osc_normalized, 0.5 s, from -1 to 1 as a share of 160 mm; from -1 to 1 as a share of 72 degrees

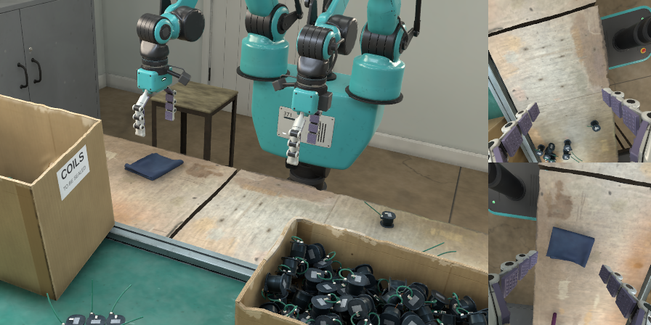R 509 -285 879, 0 0 -100, 100 -8 0, 114. L 538 121 920, 0 0 -100, -100 3 0, 116. Camera 1668 433 1480, -83 -33 -45, -40 91 6

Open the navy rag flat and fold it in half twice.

done
